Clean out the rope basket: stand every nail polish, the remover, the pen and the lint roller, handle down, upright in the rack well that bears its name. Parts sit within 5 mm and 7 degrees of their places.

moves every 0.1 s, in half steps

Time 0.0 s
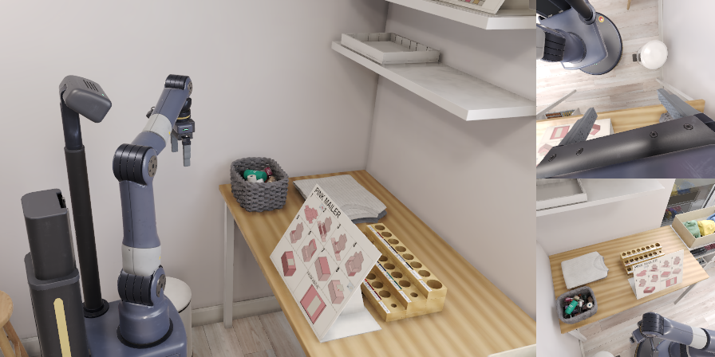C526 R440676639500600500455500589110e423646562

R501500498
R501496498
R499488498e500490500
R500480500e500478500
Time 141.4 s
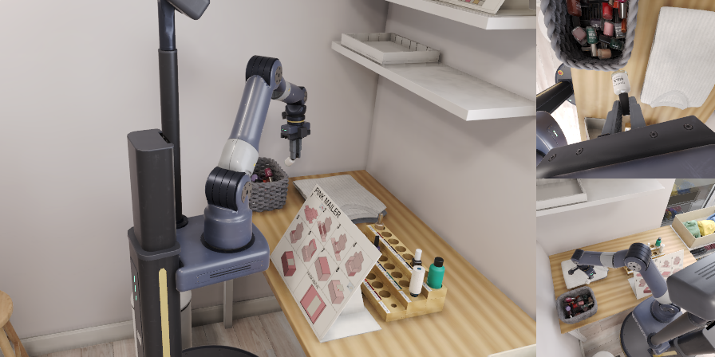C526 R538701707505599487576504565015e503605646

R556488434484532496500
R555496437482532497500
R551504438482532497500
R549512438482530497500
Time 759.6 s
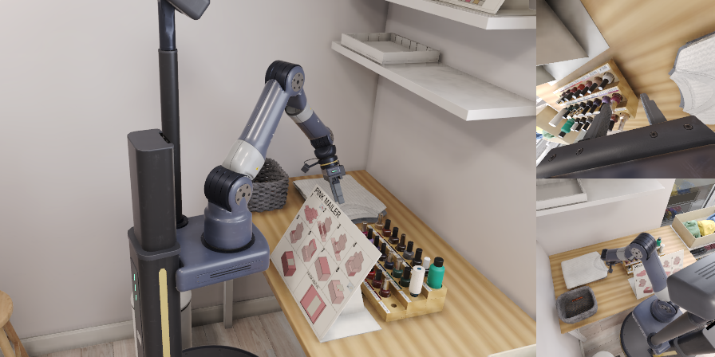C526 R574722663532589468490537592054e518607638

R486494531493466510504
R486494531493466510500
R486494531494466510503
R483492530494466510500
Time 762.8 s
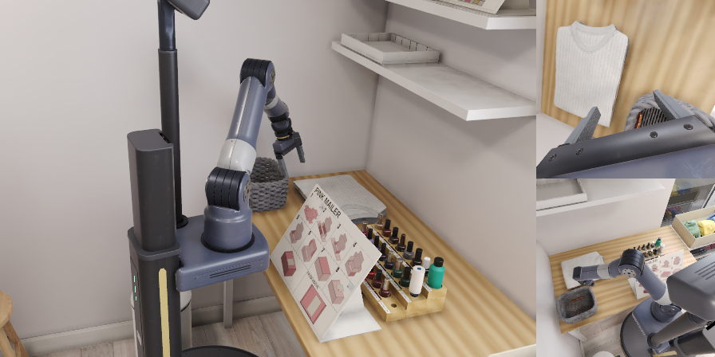C526 R536716717532595498440519423095e498609653

R470506525494464502500
R470506525494464502500
R470508525492464502500
R470508525492464502500
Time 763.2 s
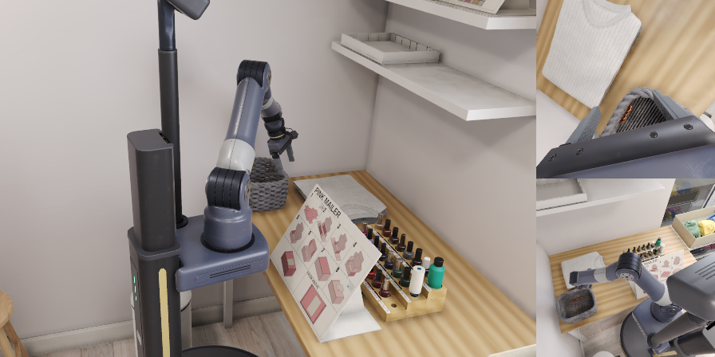C526 R529718723531595502463513408094e496612656

R469508523494464502500
R467508522494464502500
R465510524494464502500
R465510524494466502500
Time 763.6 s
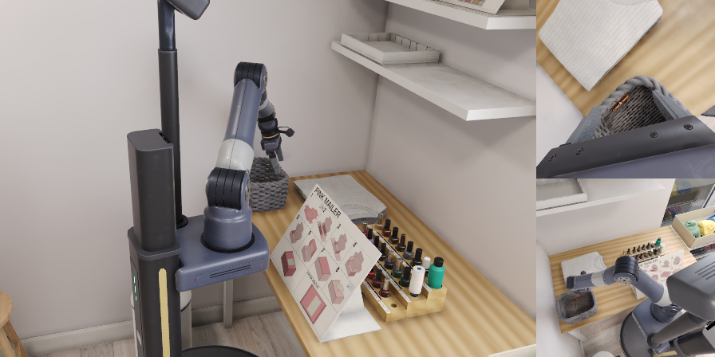C526 R522720729529596505490508401094e493614658

R467508522494464502500
R466508520494464502500
R467510522494466500500
R471514521494468500500
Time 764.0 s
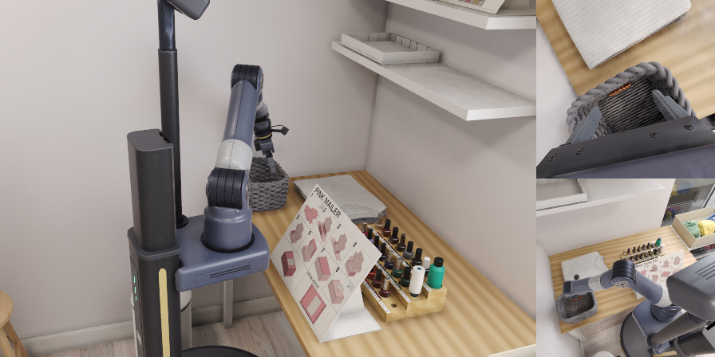C526 R514723734526596507516503401094e490616661

R476520517496472501500
R485526513498478501500
R493532510498482501500
R503538510498488501500
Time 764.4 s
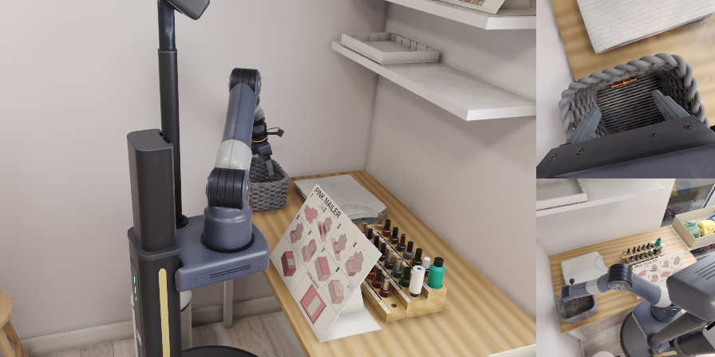C526 R511729737525597509534500406094e489621665

R510542507
R516548504500498500500
R520548503
R518544503
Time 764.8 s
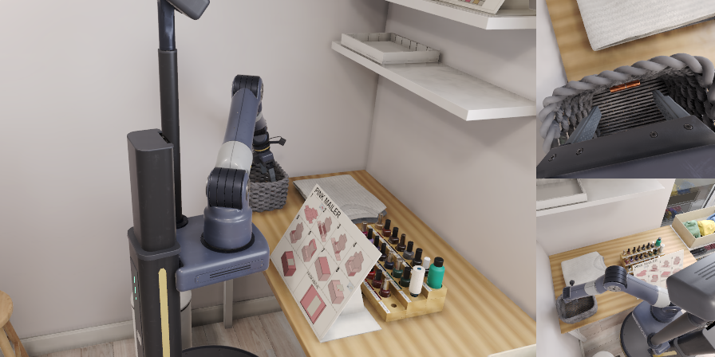C526 R514739739524597509536499407094e491627670

R513536502
R508526500
R506514500
R504506499
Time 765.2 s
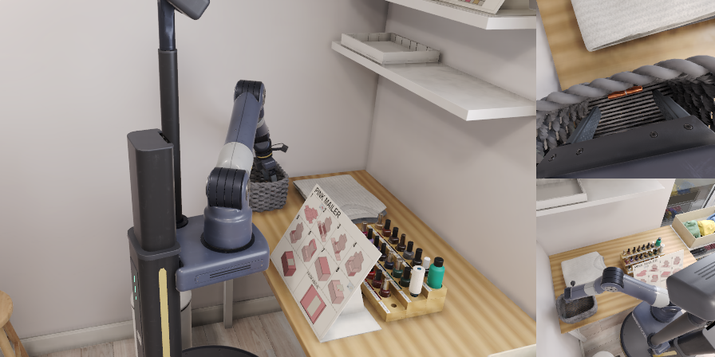C526 R516746740524597509536500407094e493632672

hold
R499498498
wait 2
R499500498
R502504499500500500503
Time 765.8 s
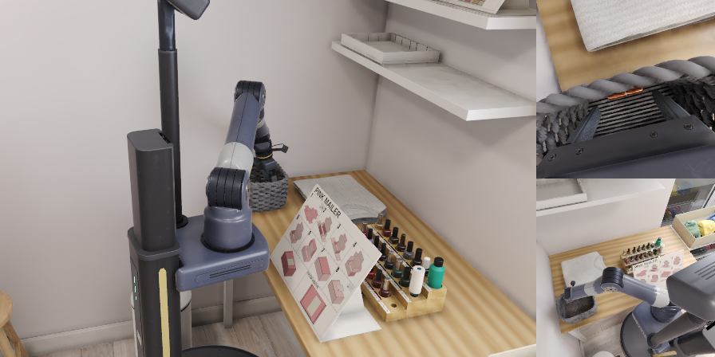C526 R516746740524597509536500407094e493632672

R502506499
R501508498500502500495
R501510498
R502510499
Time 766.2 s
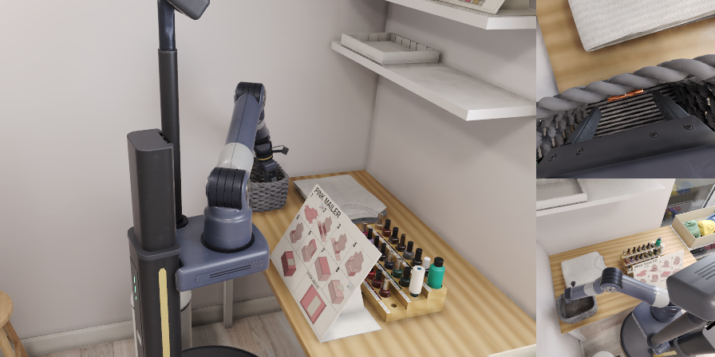C526 R516748740524597509536500407093e493634673

R502510499502502499497
R502508499
R502508499
R502510499
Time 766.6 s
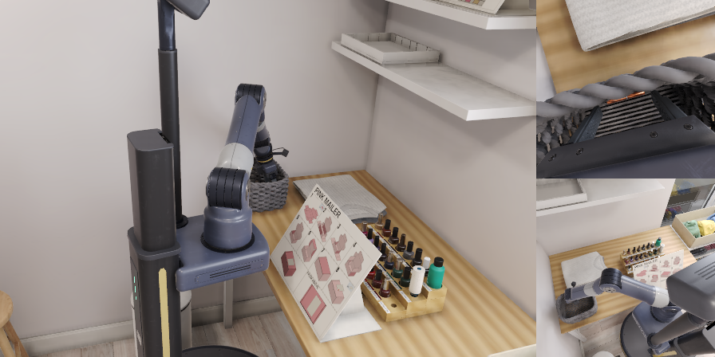C526 R517750740525596509535500406089e493635674

R502510499
R502508499500502500500
R504508499500502500503
R504508499
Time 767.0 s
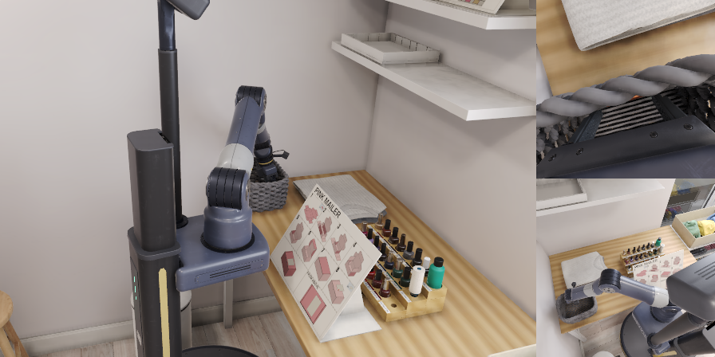C526 R517753741525597509534500406089e494637675

R502508499
R502508499500500500495
R502508499
R504508499
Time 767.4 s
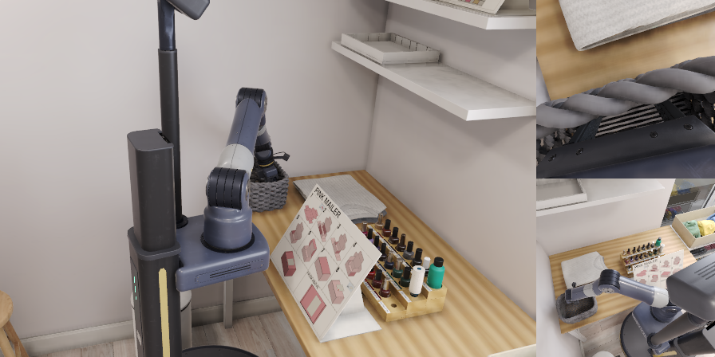C526 R518755741525597509534500406087e494639676

R502506499
R502504499
R499502498
R501502498
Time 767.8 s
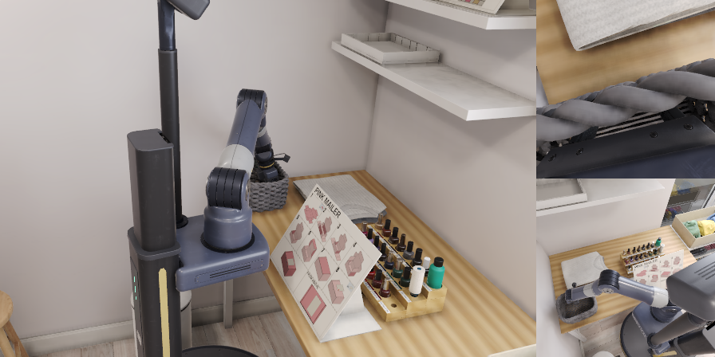C526 R519757741525597509534500406087e494640676

hold
R499498498
hold
hold
R499498498500500500497
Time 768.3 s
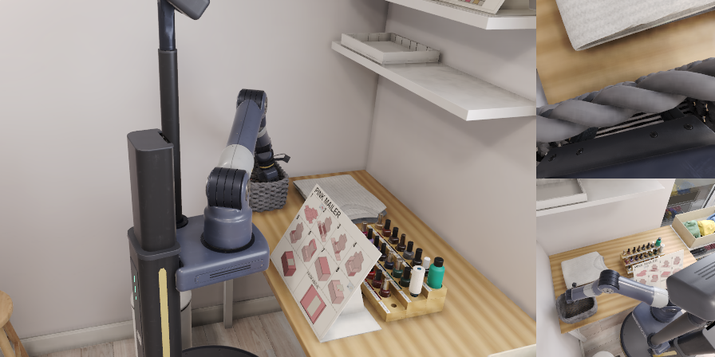C526 R519757741525597509534500406087e494640676

hold
R499498498500500500497
hold
R499498498500500500497
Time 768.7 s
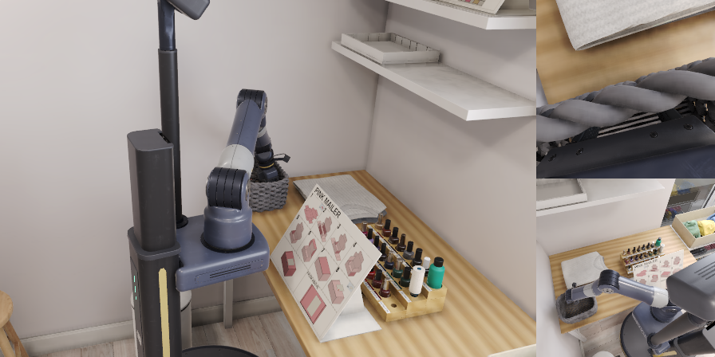C526 R519757741525597509534500406078e494640676

hold
R501498498500500500497
hold
R499498498502500499497
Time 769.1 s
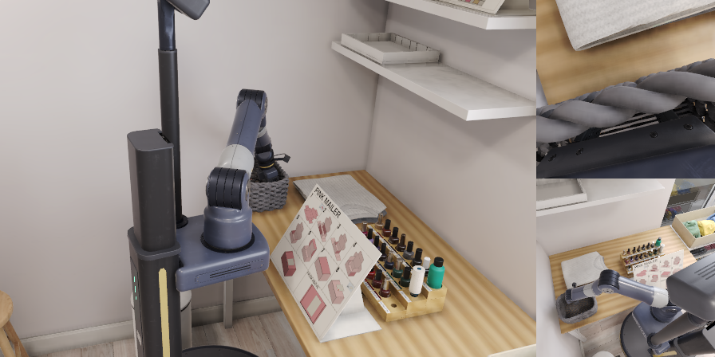C526 R519757741525597509534500406075e495640676

hold
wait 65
R499498498500500500497
R498496499
R495492497
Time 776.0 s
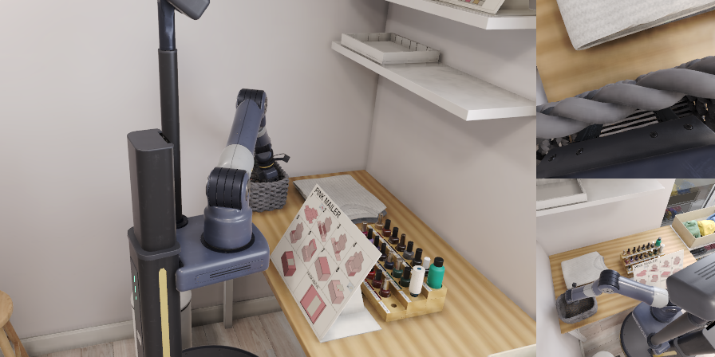C526 R518756741525596509534500406074e494640676

R493486496
R490478493
R485470492
R485462490
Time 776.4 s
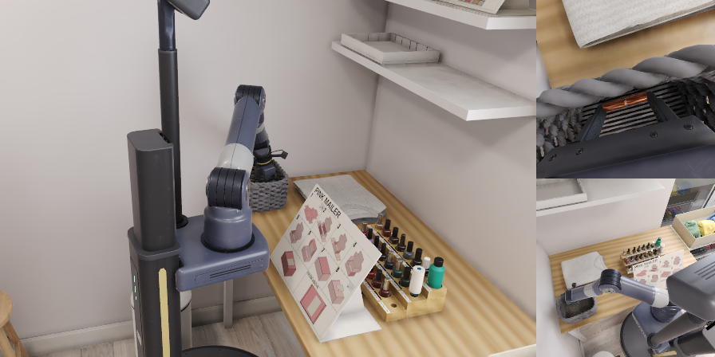C526 R516751740525596509534500406074e493636675

R485454490
R485446490
R487436491
R490430488
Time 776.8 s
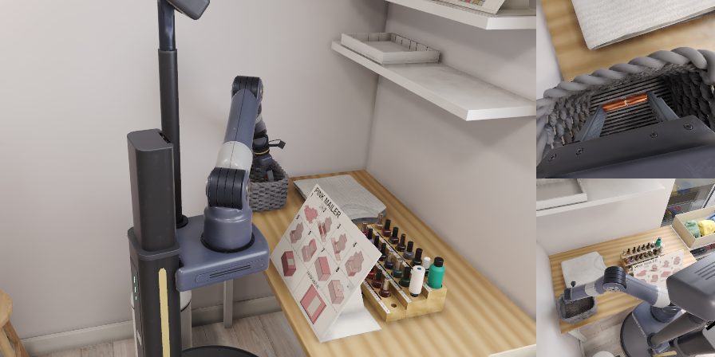C526 R513739738525596509534500406074e491628670

R494428487
R498432484501504502500
R501440483501510502500
R511454480503516503500
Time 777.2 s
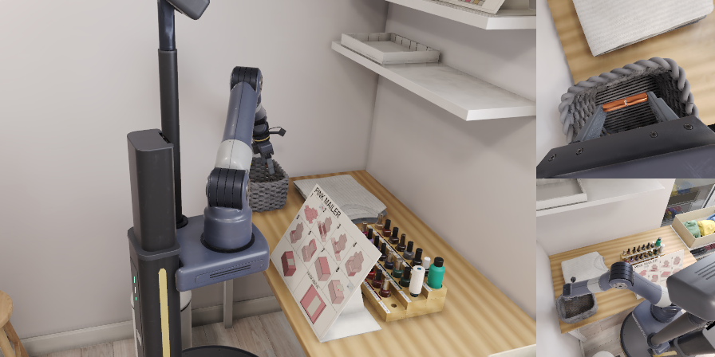C526 R512725735524597509529501404074e490618663

R518464476504522505500
R523476473506528507500
R525484470506532507500
R526488468506534507500
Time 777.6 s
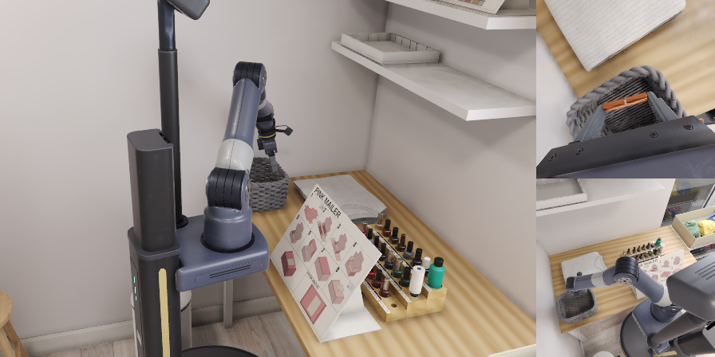C526 R518720729521597508508506400074e492613658

R526490468506536507500
R526490466506536507500
R524490466506534507500
R523494464506534507500
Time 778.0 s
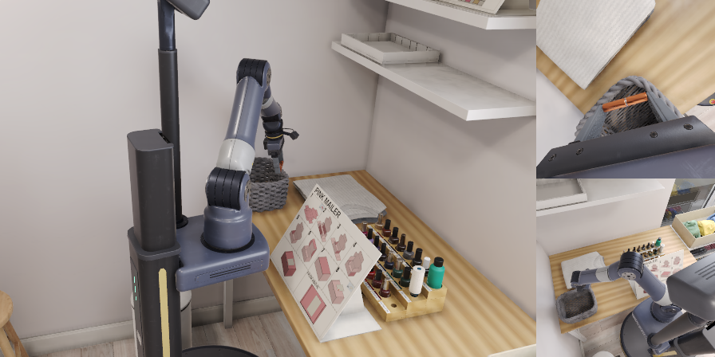C526 R523719722518598507480511403074e496609653

R524496466506534507500
R521500465506536507500
R519504463504536507500
R519508463504534505500
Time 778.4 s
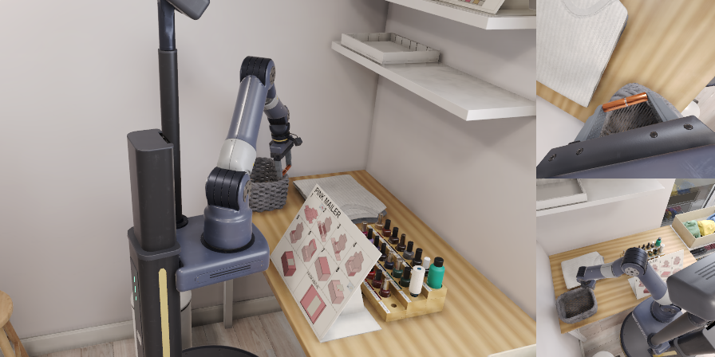C526 R527719716515599507457513410074e499607649

R519512463504534505500
R516516462504536507500
R517520464504536507500
R516522462502534508500
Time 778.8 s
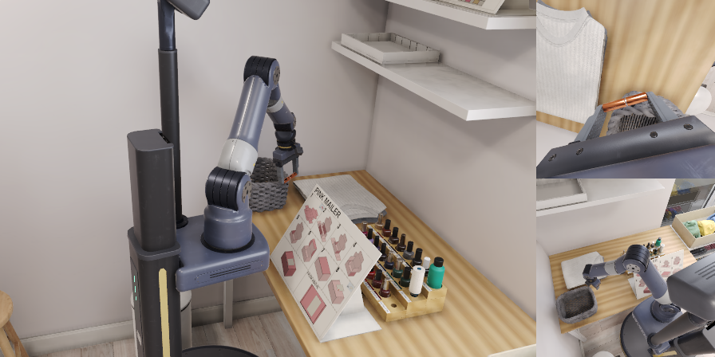C526 R532723707512599506432513428074e502606647

R514526461502534508500
R513530459502536506500
R511532459500536506500
R509534458500536506500
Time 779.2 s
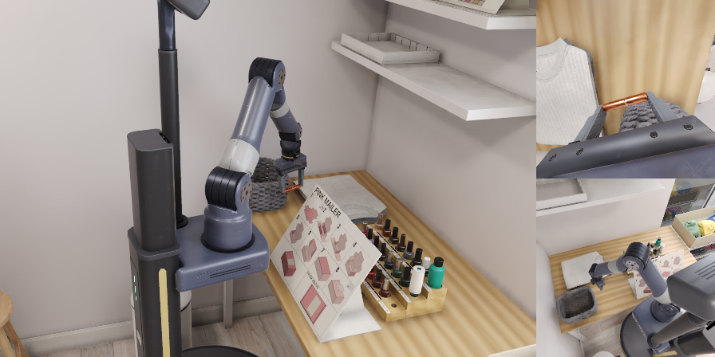C526 R534730699508600504414509449074e506607647

R509536458500534506500
R508536456500534506500
R508534456500536506500
R504532455500536506500
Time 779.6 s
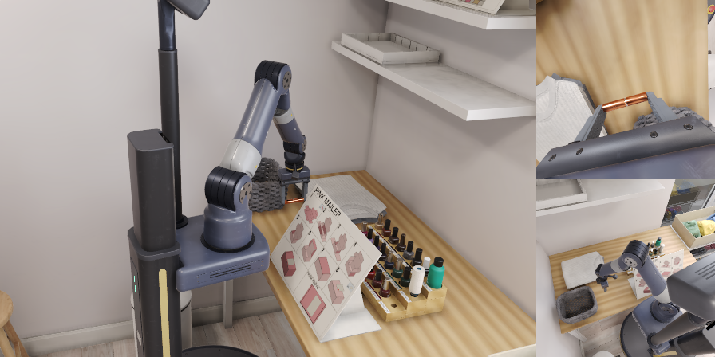C526 R536739690504600502404504474074e510609647

R502532456499534504500
R501532460499532504500
R502532462497530505500
R501534468499524502500
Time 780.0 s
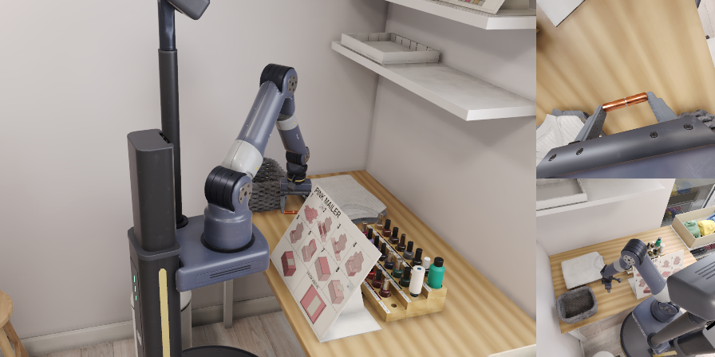C526 R537746681501600500400501498074e515612648

R501536481501516502500
R499534490
R499530496
R499520498
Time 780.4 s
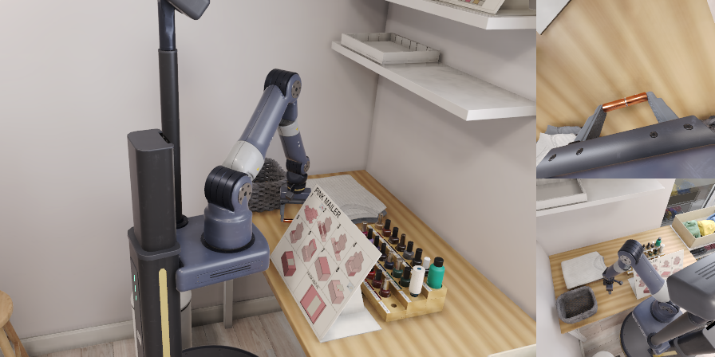C526 R536753680500600500400500503074e518617651

R499512498
hold
hold
hold
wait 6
